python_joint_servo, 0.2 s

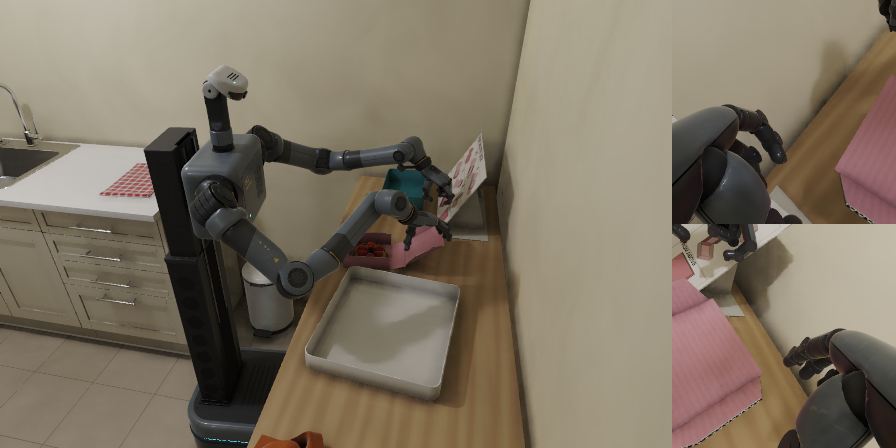R joints 45 25 -37 97 32 -71 25, 663 -13 1015, 13 7 -99, 87 47 15, 96, tips 17 -17 120, 30 110 121, 6 111 123, -18 111 119. L joints 42 43 -22 85 57 -63 -3, 723 239 1012, 13 -7 -99, -87 47 -15, 28, tips 17 -15 108, 27 -77 109, 6 -44 75, -13 -40 67. Torso joints 683. Base. Camera 550 -1271 1851, -11 84 -53, 99 12 -3
right.servo_j([0.784, 0.441, -0.639, 1.688, 0.550, -1.234, 0.437])
right.gripper.move(0.096)
right.move_thumb(0.017, -0.017, 0.120)
right.move_index(0.030, 0.110, 0.121)
right.move_middle(0.006, 0.111, 0.123)
right.move_ring(-0.018, 0.111, 0.119)
left.servo_j([0.735, 0.750, -0.390, 1.479, 0.994, -1.105, -0.047])
left.gripper.move(0.028)
left.move_thumb(0.017, -0.015, 0.108)
left.move_index(0.027, -0.077, 0.109)
left.move_middle(0.006, -0.044, 0.075)
left.move_ring(-0.013, -0.040, 0.067)
torso.move(0.683)
base.move(0.000, 0.000, 0.000)

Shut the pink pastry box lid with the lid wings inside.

right.servo_j([0.865, 0.398, -0.644, 1.508, 0.574, -1.154, 0.387])
right.move_index(0.030, 0.111, 0.121)
right.move_middle(0.006, 0.112, 0.123)
right.move_ring(-0.019, 0.111, 0.119)
left.servo_j([0.734, 0.750, -0.389, 1.481, 0.995, -1.106, -0.046])
left.move_thumb(0.017, -0.015, 0.109)
left.move_index(0.026, -0.077, 0.109)
left.move_ring(-0.013, -0.040, 0.066)
